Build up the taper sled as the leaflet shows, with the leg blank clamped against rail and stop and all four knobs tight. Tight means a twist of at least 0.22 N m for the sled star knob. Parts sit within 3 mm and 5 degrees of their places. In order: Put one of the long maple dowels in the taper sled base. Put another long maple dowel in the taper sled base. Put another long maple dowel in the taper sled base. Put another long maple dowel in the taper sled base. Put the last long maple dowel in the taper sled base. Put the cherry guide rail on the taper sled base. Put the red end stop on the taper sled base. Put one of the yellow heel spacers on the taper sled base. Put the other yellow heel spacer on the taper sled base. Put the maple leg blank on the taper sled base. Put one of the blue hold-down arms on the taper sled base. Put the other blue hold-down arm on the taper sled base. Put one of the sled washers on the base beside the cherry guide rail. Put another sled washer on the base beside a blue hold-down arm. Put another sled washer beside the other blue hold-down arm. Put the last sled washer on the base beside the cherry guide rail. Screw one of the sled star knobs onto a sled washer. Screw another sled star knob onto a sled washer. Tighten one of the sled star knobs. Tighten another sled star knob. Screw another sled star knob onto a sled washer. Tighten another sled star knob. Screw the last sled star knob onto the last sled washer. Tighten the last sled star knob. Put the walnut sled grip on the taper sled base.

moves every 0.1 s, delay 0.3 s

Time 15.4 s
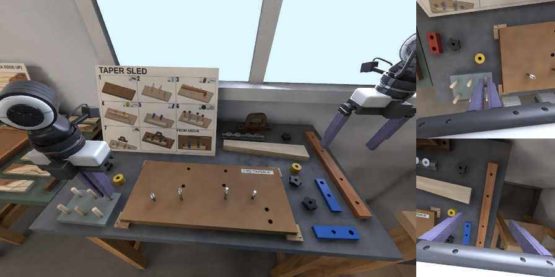C542 R606588334500600500600500497128e625519261 L433600303500600500600500497008e373523259

hold
hold
L510486499e506489505
L522474497e511480510
L536478495e520476520
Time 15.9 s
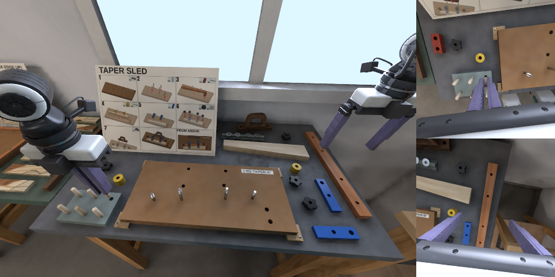C542 R606588334500600500600500497128e625519261 L434597303500600500600500497008e373522259

L547489493e528476529
L552496492500499500500e534477533
L553499492500499499500e538480532
L554501492e541483530
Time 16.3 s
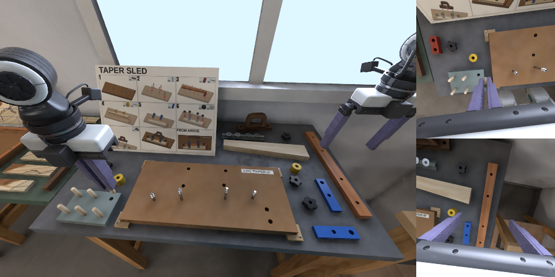C542 R606587334500600500600500497128e625519262 L443589302500600500600500497008e378515264

L554501492500499498500e544486527
L554500493e546488525
L554500493500499499500e548490522
L553500493e550492518
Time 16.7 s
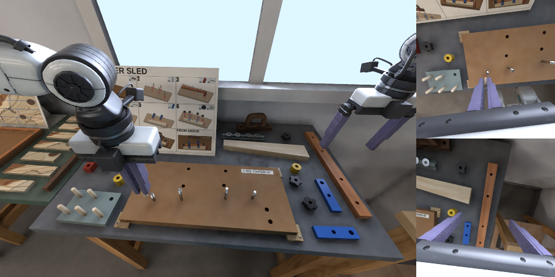C542 R606587334500600500600500497128e625519261 L466588298499600500600501498008e396505279

L554500492e550495515
L554500492500499498500e550497511
L553500492e550499507
L553500493500499499500e550500504
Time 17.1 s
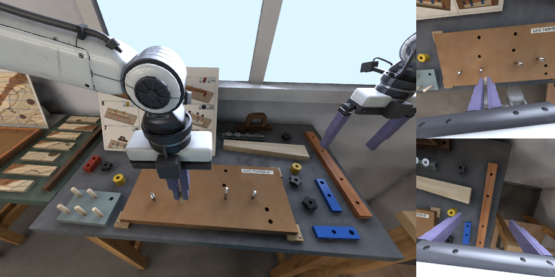C542 R606587334500600500600500497128e625519261 L489588295499600500600501499008e418500288

L553500493
L553500493
L551501493500499499500
L544507494
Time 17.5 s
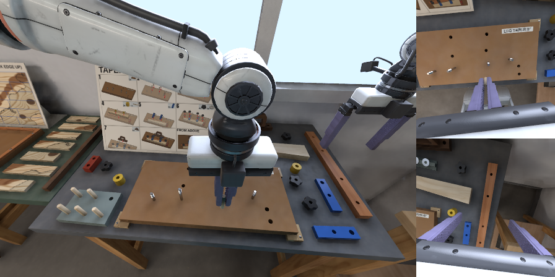C542 R606587334500600500600500497128e625519261 L513588291499600500600501501008e441499292

L534514496e532509495
L520519499e519509498
L508521500e508514504
L502514500e501511505
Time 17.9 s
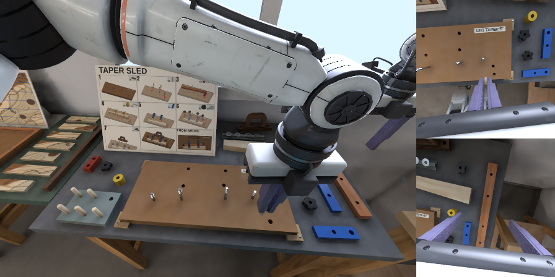C542 R606587334500600500600500497128e625519261 L534590288499600499600501502008e462503291

hold
hold
L500500501
hold
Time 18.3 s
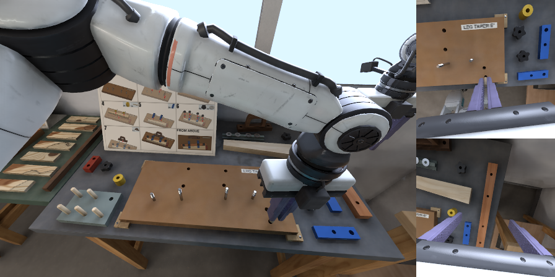C542 R606587334500600500600500497128e625519261 L540597287500600500600500502008e468508291

L500503501
L499506500
L499507500
L500507500
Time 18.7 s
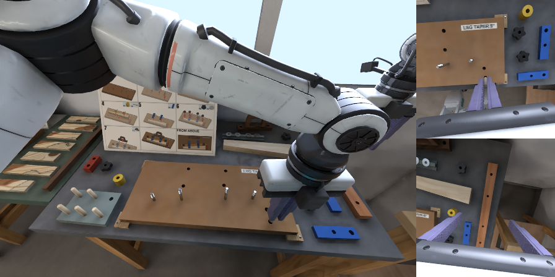C542 R606587334500600500600500497128e625519261 L540597288500600500600500502008e468508291

L500508500
L500509500
L500506500
hold
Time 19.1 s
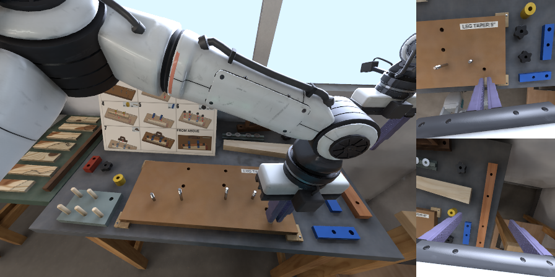C542 R606587334500600500600500497128e625519261 L540601288500600500600500502008e469510292

hold
L500500500500500500515
L500500500500500500510
hold
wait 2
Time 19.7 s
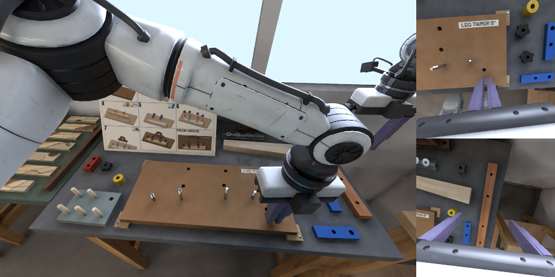C542 R606587334500600500600500497128e625519261 L540603288500600500600500502008e469511292

hold
L500497500
L500482500
L497467500500499500508
L481468501
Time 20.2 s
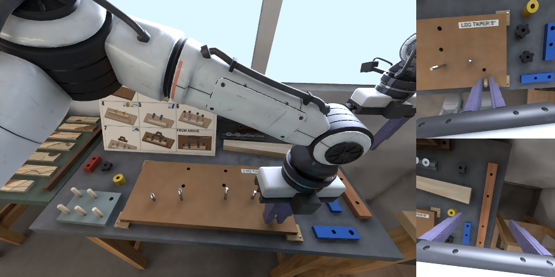C542 R606587334500600500600500497128e625519261 L540602288500600500600500502018e469511292

L463479502500500500500e462481502
L452490502e453484503
L447497501e450490503
L446500501e449494501
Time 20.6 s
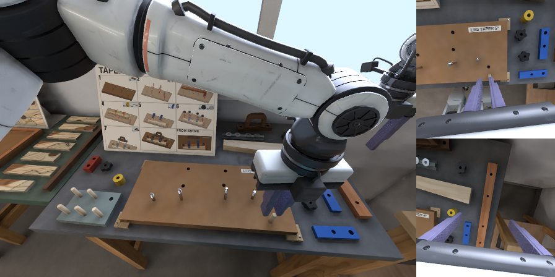C542 R606587334500600500600500497128e625519262 L534591288500600500600500502018e464506292

L446501502e449496498
L446501503
L446501502
L446501502
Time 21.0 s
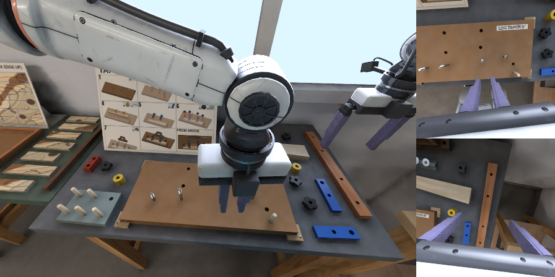C542 R606587334500600500600500497128e625519261 L511589289501600500600499502026e442500293

L446501502e448505483
L446501502500500501500e448506478
L447500502e448510475
L446500502e450515471
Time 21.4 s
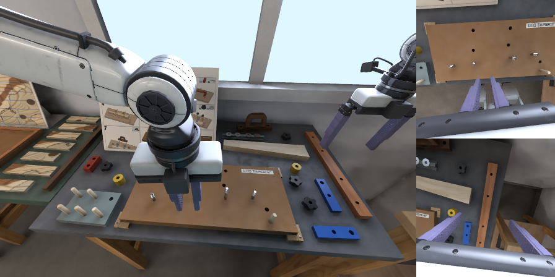C542 R606587334500600500600500497128e625519261 L488589290501600500600499502026e418501289

L446501502e452518467
L446501502e455521463
L446500502
L446501502
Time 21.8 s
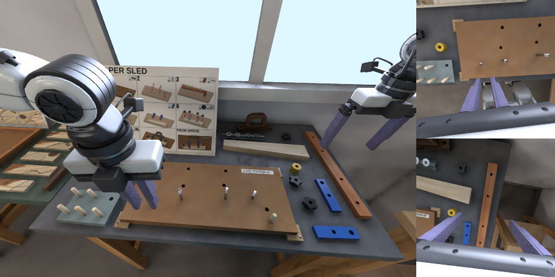C542 R606587334500600500600500497128e625519261 L464589290501600500600499502026e394506277

L450503502
L463509502
L478515501
L490512501
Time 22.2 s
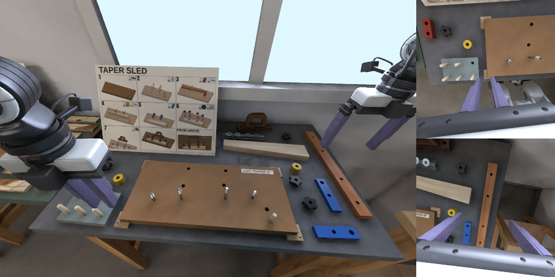C542 R606587334500600500600500497128e625519261 L441589291501600500600499502026e375518259

hold
hold
hold
L500509500
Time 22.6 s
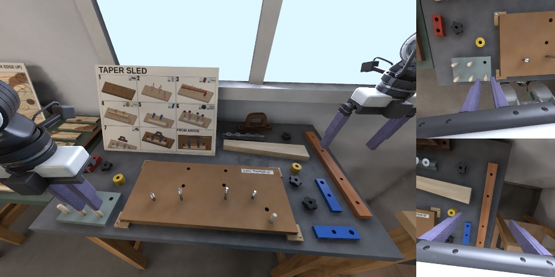C542 R606587334500600500600500497128e625519261 L433594291501600500600499502026e369526251

L500519500
L499522499
L500519500e500501501
L500511500
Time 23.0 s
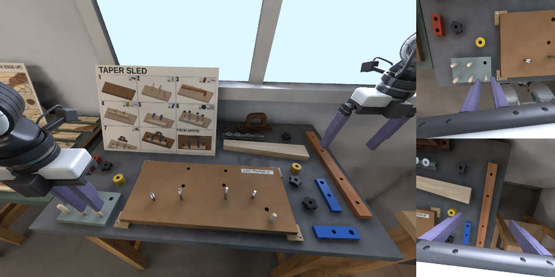C542 R606587334500600500600500497128e625519261 L433597291500600500600500502026e369526251

L500503500
hold
L500500500500500500474
hold
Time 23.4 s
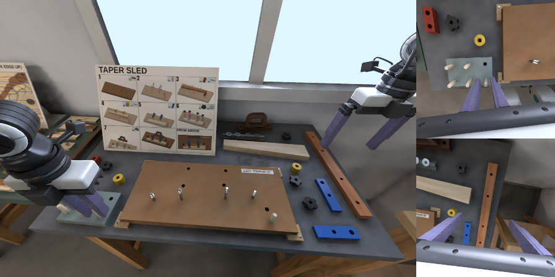C542 R606587334500600500600500497128e625519261 L432603291500600500600500502026e369527252

hold
hold
hold
hold
L500499500
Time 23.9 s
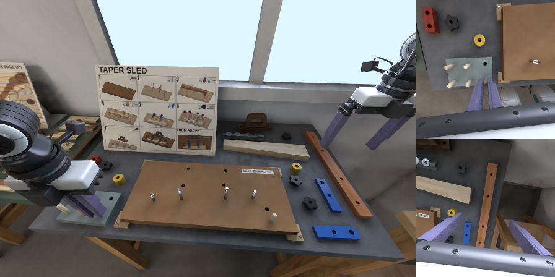C542 R606587334500600500600500497128e625519261 L433603291500600500600500502009e369527252

L500494500
L500488500
L500485500
L500485500
L500491500
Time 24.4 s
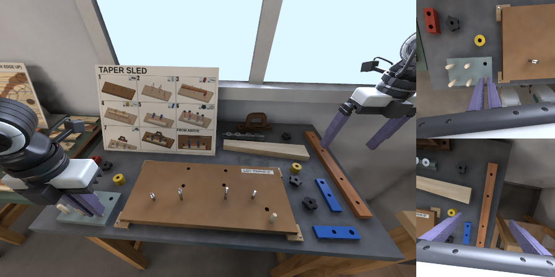C542 R606587334500600500600500497128e625519261 L433601291500600500600500502009e369527252

hold
hold
L519499501
L538498502
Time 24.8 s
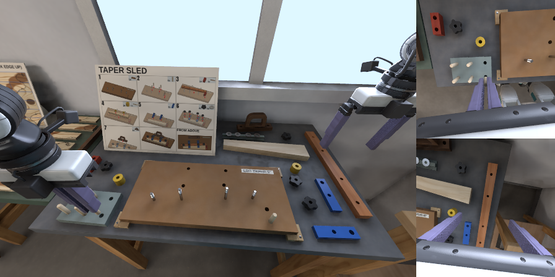C542 R606587334500600500600500497128e625519261 L433596291500600500600500502009e369526251

L549498502
L553498501e538472545
L554497501e543474542
L555497502e546479538
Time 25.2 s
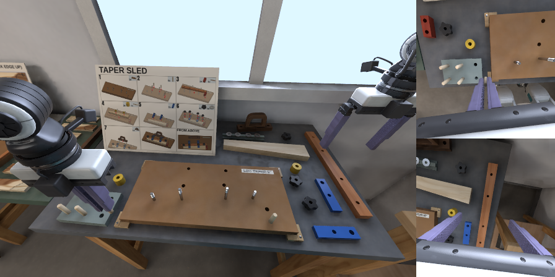C542 R606587334500600500600500497128e625519261 L443596292499600500600501502008e374520259

L555498502e549484534
L555498502e551488530
L555497501e551491526
L555497501e552493521
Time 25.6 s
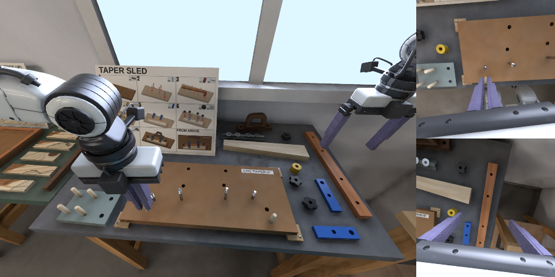C542 R606587334500600500600500497128e625519261 L467595293499600500600501502009e393509279

L555497502e552496517
L555497502e551499513
L554497502e551500509
L554498502e550502506
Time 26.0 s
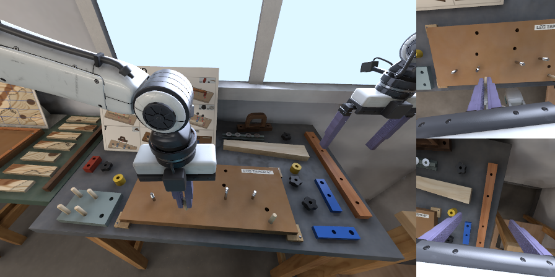C542 R606587334500600500600500497128e625519261 L491594293499600500600501502009e417504291

L555498503e550505503
L554497503e549506499
L553498502e548508496
L549500502e544510494
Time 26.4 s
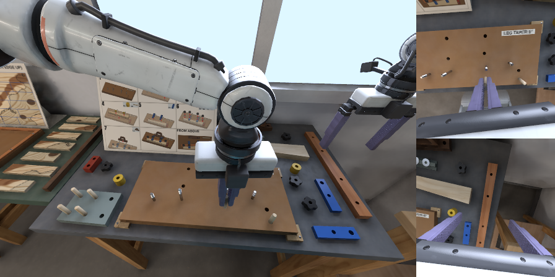C542 R606588334500600500600500497128e625519261 L515593294499600500600501502009e440505295

L534508502e532510495
L519516502
L507512502
L502504501
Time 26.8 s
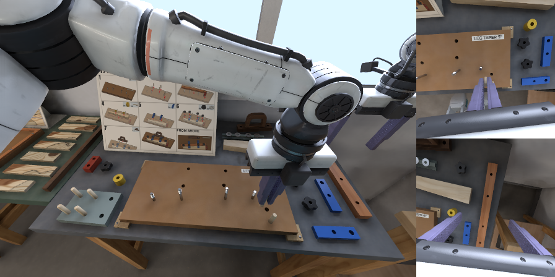C542 R606587334500600500600500497128e625519261 L537593295499600499600501502009e462508294

hold
hold
L499503500
L499507500
L500508500
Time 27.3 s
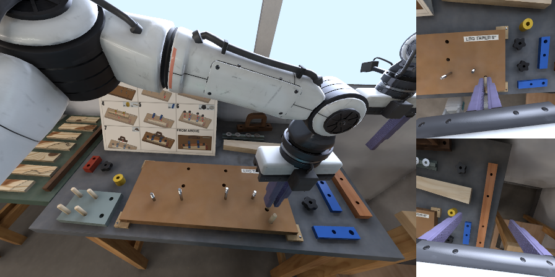C542 R606587334500600500600500497128e625519261 L540597295500600500600500502009e467511294

L500507500
L500509500
L500510500
L500506500
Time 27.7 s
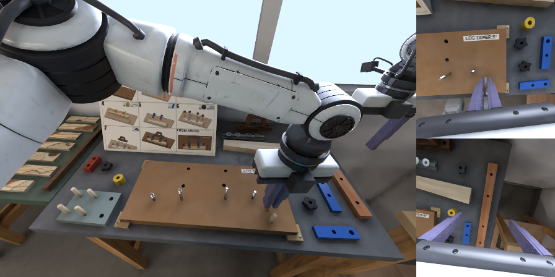C542 R606587334500600500600500497128e625519261 L540599295500600500600500502009e467512294

hold
hold
L500502500500500500514
L500502500500500500509
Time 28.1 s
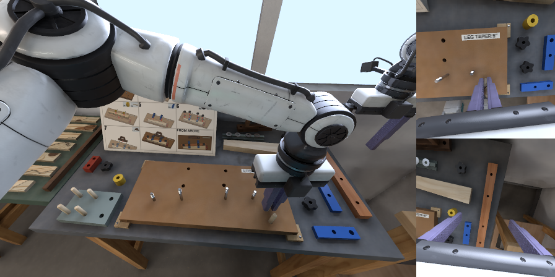C542 R606587334500600500600500497128e625519261 L540602295500600500600500502009e468514294

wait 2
L500500500
hold
L500490500
L500472500
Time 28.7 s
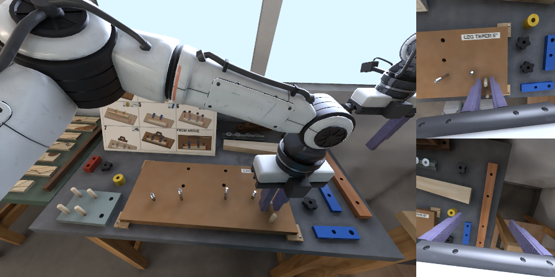C542 R606587334500600500600500497128e625519261 L540603295500600500600500502021e468514294

L490466501500500500508
L472473502e470480501
L457484504e458483503
L450494504e452489504
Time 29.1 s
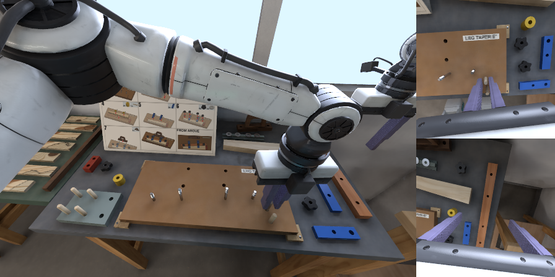C542 R606587334500600500600500497128e625519261 L540597295500600500600500502018e467512294

L448499504e450494503
L447500504e450496500
L446501504e450498496
L446501504e450500493
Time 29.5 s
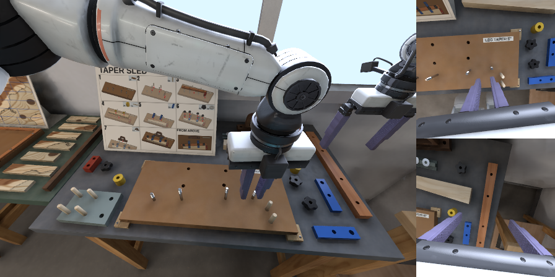C542 R606587334500600500600500497128e625519261 L523589296501600501600499502026e450505295

L447501504e450503490
L447501504e450505487
L447501504e451506483
L447500504e452507479
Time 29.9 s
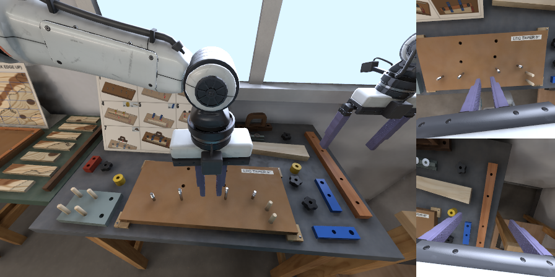C542 R606587334500600500600500497128e625519261 L500589298501600501600499502026e426504293

L447500504e453510476
L447500504e455512473
L447501504e458514470
L447501505e462516468
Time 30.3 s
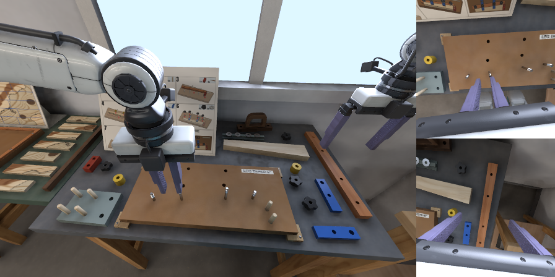C542 R606587334500600500600500497128e625519261 L477589300501600500600499502026e404507285

L447500505
L447500505
L447501504
L448500504
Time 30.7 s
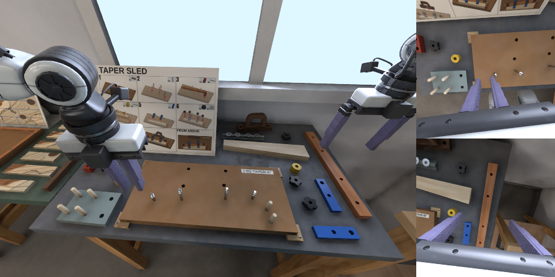C542 R606588334500600500600500497128e625519261 L453589301501600500600499502026e384513272

L457505504
L472513503
L485514502
L494507501
